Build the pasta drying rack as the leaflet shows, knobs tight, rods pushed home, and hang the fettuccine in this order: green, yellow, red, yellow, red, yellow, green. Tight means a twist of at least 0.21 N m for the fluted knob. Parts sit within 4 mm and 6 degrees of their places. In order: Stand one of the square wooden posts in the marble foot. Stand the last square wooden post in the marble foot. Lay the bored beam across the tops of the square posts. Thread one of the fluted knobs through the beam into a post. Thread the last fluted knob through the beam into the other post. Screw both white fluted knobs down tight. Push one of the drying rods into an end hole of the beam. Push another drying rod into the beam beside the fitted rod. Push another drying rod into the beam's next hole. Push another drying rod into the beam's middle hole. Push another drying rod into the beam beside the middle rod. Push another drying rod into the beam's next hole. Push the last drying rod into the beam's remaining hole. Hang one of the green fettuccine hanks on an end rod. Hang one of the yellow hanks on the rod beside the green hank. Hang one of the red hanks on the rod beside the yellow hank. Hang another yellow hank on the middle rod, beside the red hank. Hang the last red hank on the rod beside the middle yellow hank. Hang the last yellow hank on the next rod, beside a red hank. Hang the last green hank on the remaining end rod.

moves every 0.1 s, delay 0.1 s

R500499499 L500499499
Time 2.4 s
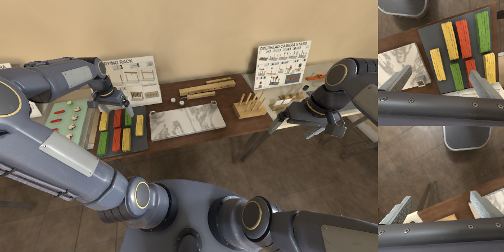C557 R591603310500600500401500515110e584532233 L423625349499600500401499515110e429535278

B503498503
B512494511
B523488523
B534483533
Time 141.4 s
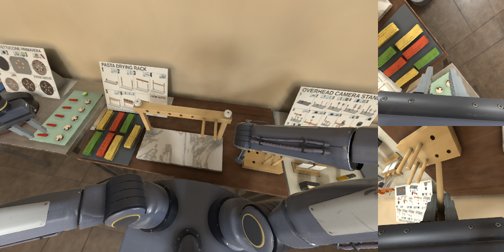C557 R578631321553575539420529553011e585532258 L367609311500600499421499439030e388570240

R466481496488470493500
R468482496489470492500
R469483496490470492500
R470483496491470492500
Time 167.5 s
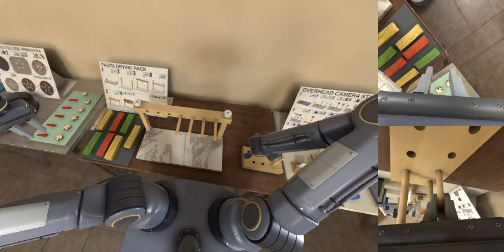C557 R611660322566570526464500593011e599548284 L367609311500600499421499439030e388571240

R501482499
R501488499
R501494499
R501498500
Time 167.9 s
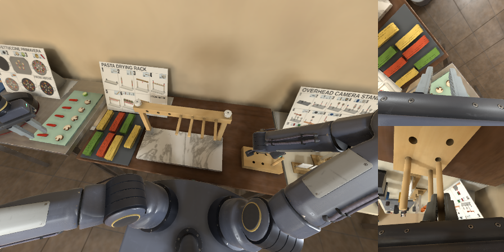C557 R611653322566570526463500593011e597543277 L367609311500600499421499439030e388571240

hold
hold
R497491499499497500500
R492481498497494500500
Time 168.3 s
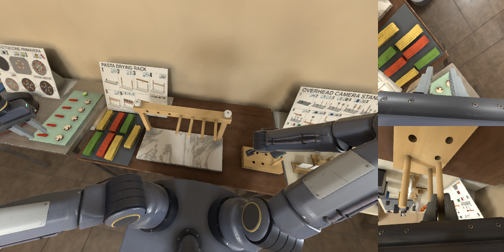C557 R611652322566570526464500593011e597543276 L367609311500600499421499439030e388571240

R481471498495490499500
R469467498492486498500
R460466497490482498500
R456470497489480498500
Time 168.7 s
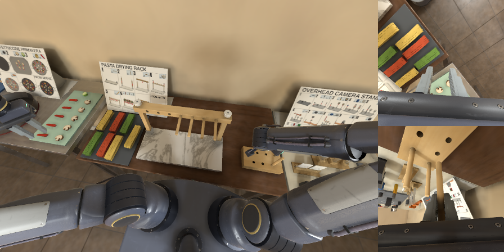C557 R603641322563571530450508586011e592537265 L367609311500600499421499439030e388571240

R452471498488477497500
R452473499487475496500
R451473499487472495500
R452474499488471494500
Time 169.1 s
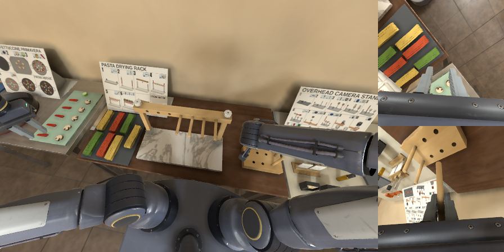C557 R583628321555574537426524562011e588533254 L367609311500600499421499439030e388571240

R454475498488471493500
R455476498489471493500
R455476498489470492500
R457477499490470492500
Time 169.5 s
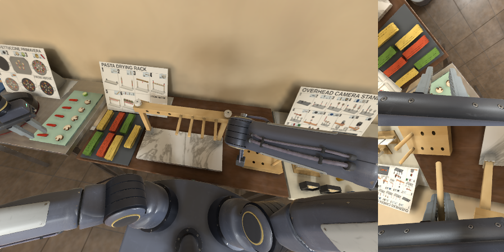C557 R562618320545576546411540520011e587532249 L367609311500600499421499439030e388571240

R459478498492471491500
R459478498493470490500
R459478498493470490500
R460479499494471489500
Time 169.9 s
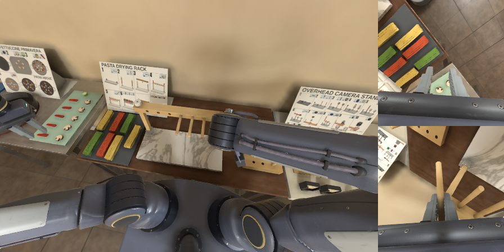C557 R543608319533577554419552475011e586532251 L367609311500600499421499439030e388571240

R460479499496471489500
R460478498496470488500
R461478498497471488500
R459478498498470487500
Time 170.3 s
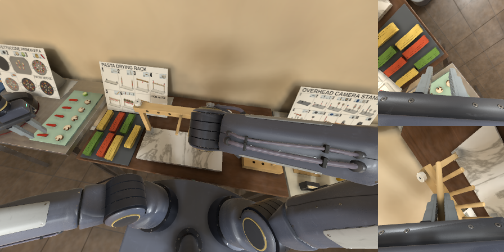C557 R525598318521577560447561441011e583531256 L367609311500600499421499439030e389571240

R459479498499471487500e488502523
R460478498501472487500e486502524
R458477499502471486500
R455479498502471485500
